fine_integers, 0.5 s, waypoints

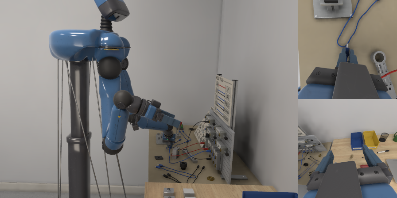R 378 -468 497, 92 13 -38, 14 -99 0, 94. L 444 572 39, 13 53 -84, 97 -25 0, 13. Base. Camera 281 -1645 785, -1 99 -17, 100 1 3
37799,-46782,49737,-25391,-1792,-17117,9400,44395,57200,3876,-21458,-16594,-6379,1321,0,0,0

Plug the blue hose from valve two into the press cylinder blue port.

37721,-46835,49753,-25388,-1794,-17126,9400,48086,57305,22383,-25817,-10431,-8305,0,-11,-3,-1
